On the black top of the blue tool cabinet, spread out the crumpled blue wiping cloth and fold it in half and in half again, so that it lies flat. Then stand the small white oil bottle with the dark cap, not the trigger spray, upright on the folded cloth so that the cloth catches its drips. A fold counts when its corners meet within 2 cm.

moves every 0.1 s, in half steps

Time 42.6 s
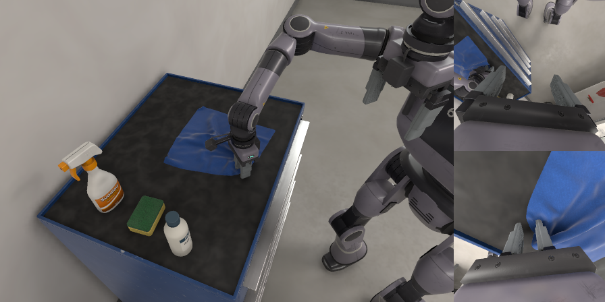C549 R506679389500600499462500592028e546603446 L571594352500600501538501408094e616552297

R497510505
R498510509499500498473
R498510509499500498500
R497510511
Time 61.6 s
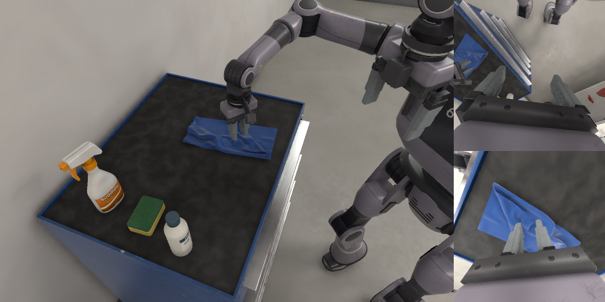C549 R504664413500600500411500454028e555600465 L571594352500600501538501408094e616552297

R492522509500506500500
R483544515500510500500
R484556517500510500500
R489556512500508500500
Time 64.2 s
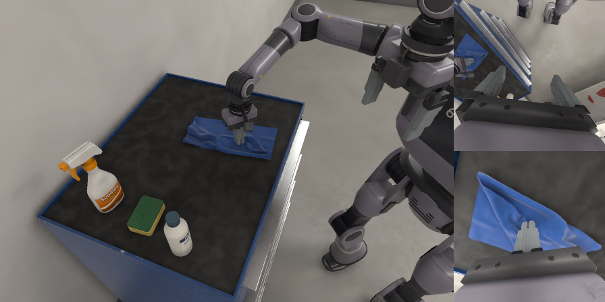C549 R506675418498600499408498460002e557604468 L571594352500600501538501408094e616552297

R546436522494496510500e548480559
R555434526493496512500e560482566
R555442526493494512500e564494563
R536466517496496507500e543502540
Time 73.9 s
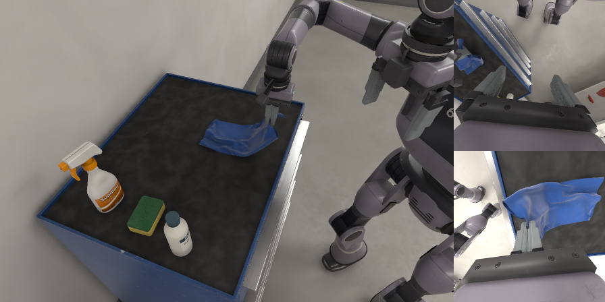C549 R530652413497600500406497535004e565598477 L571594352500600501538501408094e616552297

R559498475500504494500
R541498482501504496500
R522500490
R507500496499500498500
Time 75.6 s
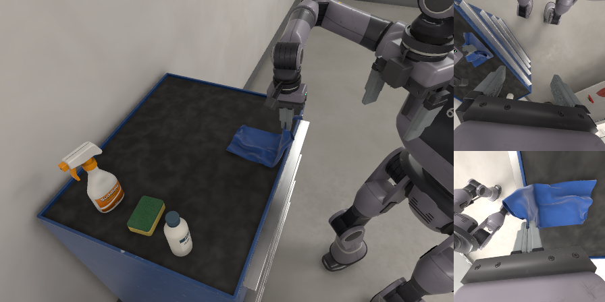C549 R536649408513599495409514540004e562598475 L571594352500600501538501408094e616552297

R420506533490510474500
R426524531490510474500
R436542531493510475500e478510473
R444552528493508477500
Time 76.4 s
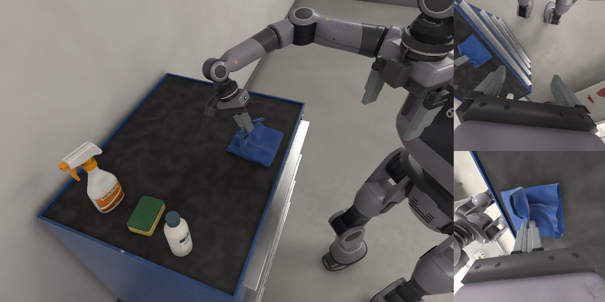C549 R512666419544588480425548545004e553605462 L571594352500600501538501408094e616552297

R482520509
R495506504499502498500
hold
hold
hold
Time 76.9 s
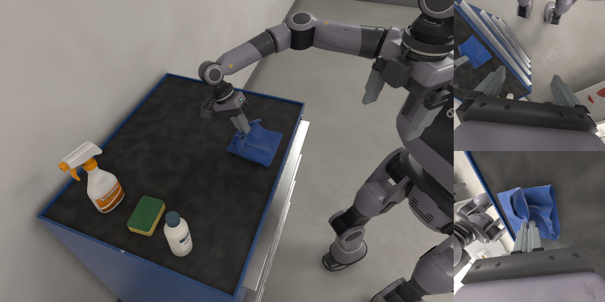C549 R511668420545587479426550546004e551607459 L571594352500600501538501408094e616552297

R498500501
hold
R497504503496500495500
R494510508495498489500
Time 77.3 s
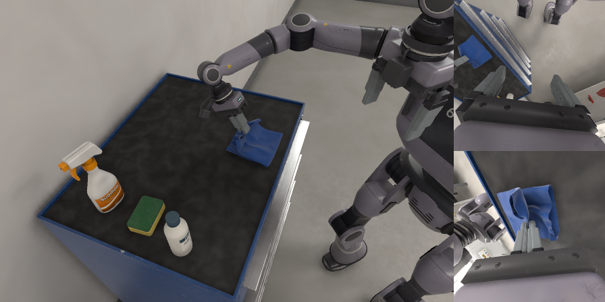C549 R510668421547585477428552545004e551607458 L571594352500600501538501408094e616552297

R491514513492496486500
R491514513491496484500
R493518510491496484500
R495520505494498487500
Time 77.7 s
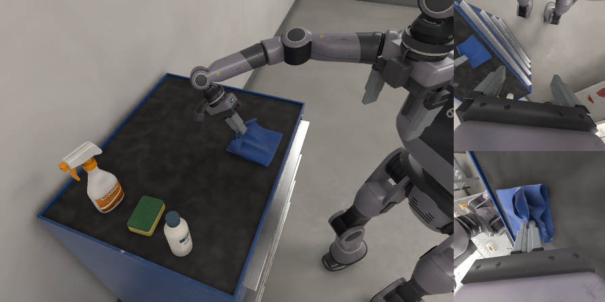C549 R509672423557577473433563539004e547613449 L571594352500600501538501408094e616552297

R497522503495498491500
R497522503496498493515
R500514500
hold
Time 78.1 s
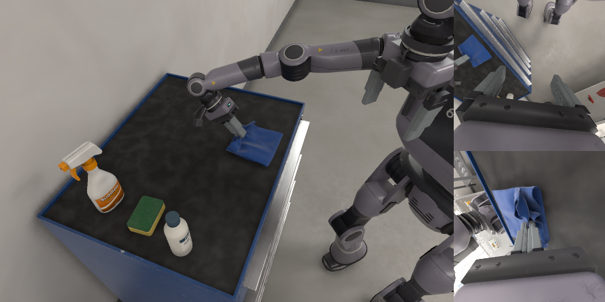C549 R508675423561574472435567537004e545619438 L571594352500600501538501408094e616552297

R501500502500500500500
hold
hold
hold
hold
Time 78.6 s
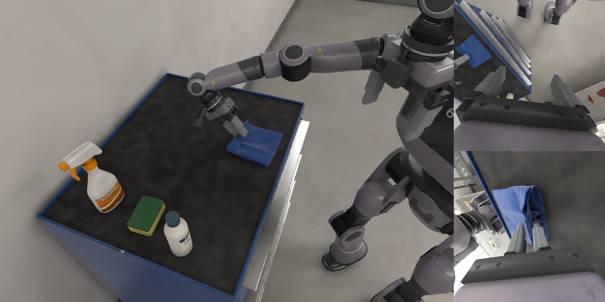C549 R508675423561574472435567537019e545619438 L571594352500600501538501408094e616552297

R491482505504502505500
R481464507508504512500
R476458505510504522500
R475462499515506529500
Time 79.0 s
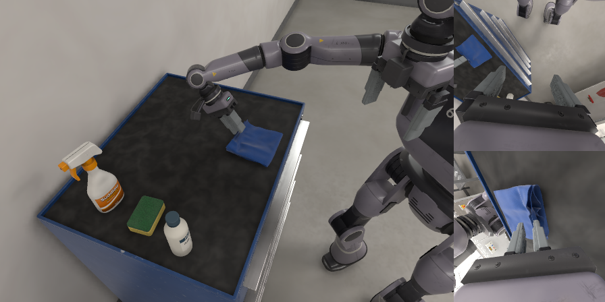C549 R505670424554580475431559541019e546612446 L571594352500600501538501408094e616552297

R469462494520510540500
R467458486527512551500
R475452472527512553500
R489448455526510549500e522446533
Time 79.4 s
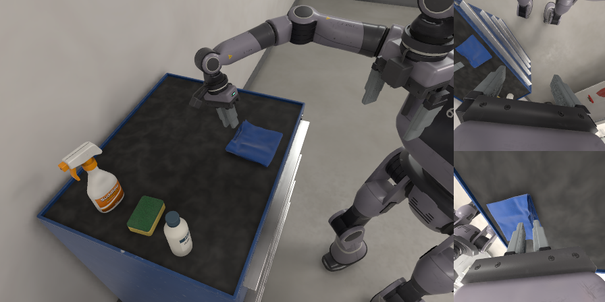C549 R499661421522597488420525555019e551601459 L571594352500600501538501408094e616552297

R501456454522508540500
R508464456515506529500
R507482475506504515500
R504494491
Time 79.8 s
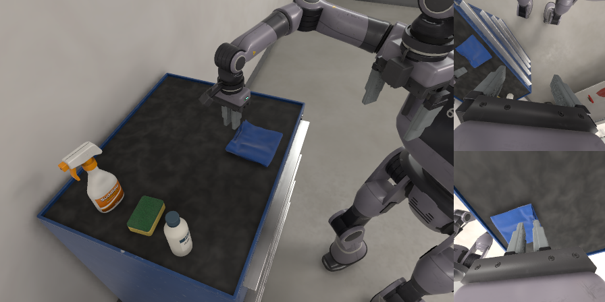C549 R500653413499600500421500561019e554594462 L571594352500600501538501408094e616552297

R502500499
hold
R500500500499500498540
R500500500500500500540
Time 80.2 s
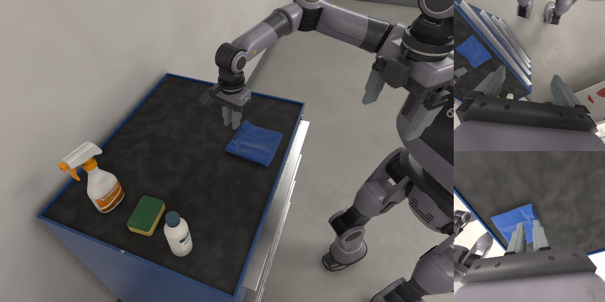C549 R500653413500600499421500561019e554594462 L571594352500600501538501408094e616552297

R500500500500500500540
R500500500500500500540
R500500500500500500540
R500500500500500500538
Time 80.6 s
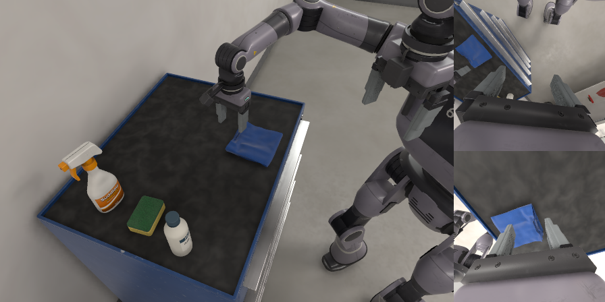C549 R500653413500600500421500561076e554594462 L571594352500600501538501408094e616552297

R500500500
hold
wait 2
R507506509500514500460
R511512518500532500460
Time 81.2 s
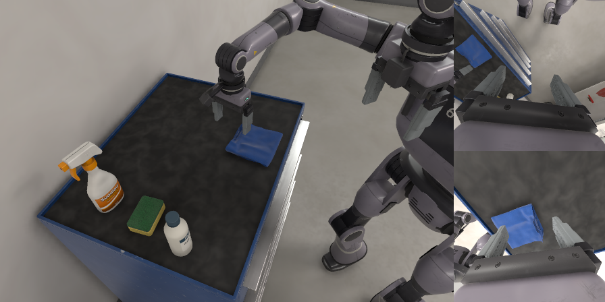C549 R500653414500600500423500564092e554594462 L571594352500600501538501408094e616552297

R518520528500552500460
R523524537499568498460
R526526540499574498466
R526528540500576500500
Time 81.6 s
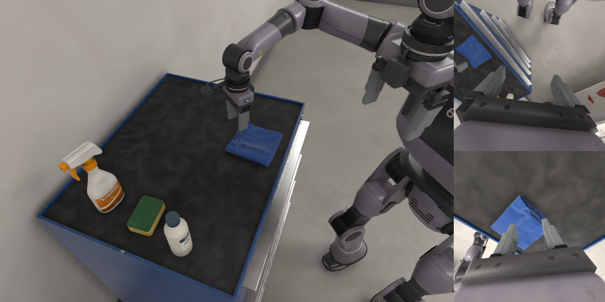C549 R505658421500600499459501591052e558597469 L571594352500600501538501408094e616552297

R526528540502576499500
R527528542499576498500e529506535
R526526540499574498500
R525522537500568500500
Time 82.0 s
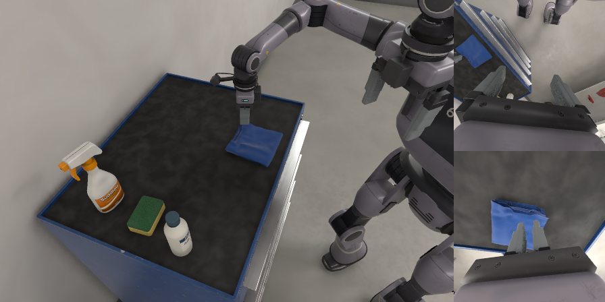C549 R510664430500600499513501599018e564599477 L571594352500600501538501408094e616552297

R518518526500552500500
R511512518500534500500
R505506509502516499500
hold
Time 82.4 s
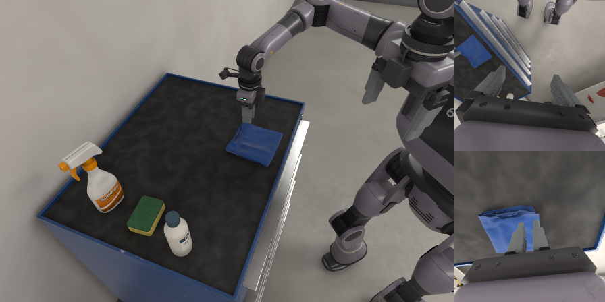C549 R513667434500600500540500592018e567600480 L571594352500600501538501408094e616552297

hold
hold
R500512492498500501518
R499526484
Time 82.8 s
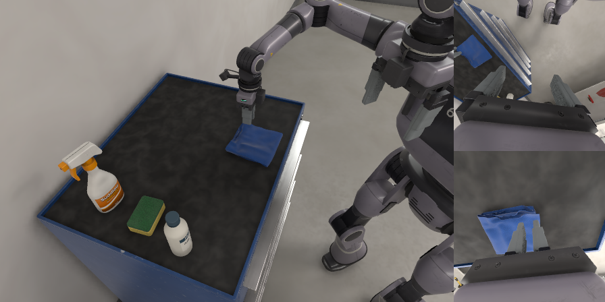C549 R513669433500600499540501592018e567600480 L571594352500600501538501408094e616552297

R498532480
R495530481
R491526490
R487520498
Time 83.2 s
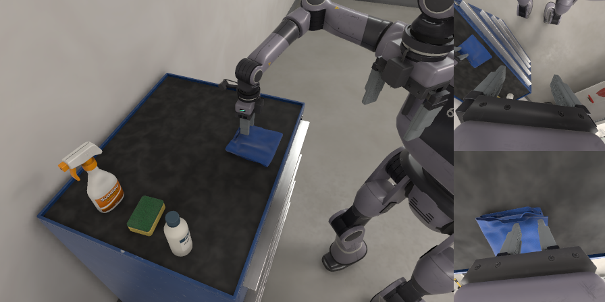C549 R512675430500600500540500592036e564602477 L571594352500600501538501408094e616552297

R484512502
R481508505
R483508507
R485510506
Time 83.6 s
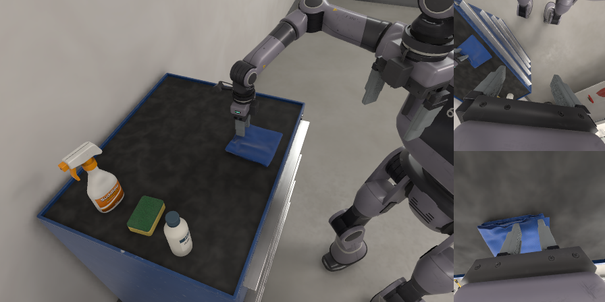C549 R508677431500600499540501592036e562602475 L571594352500600501538501408094e616552297

R489510505
R491510505
hold
R498502501
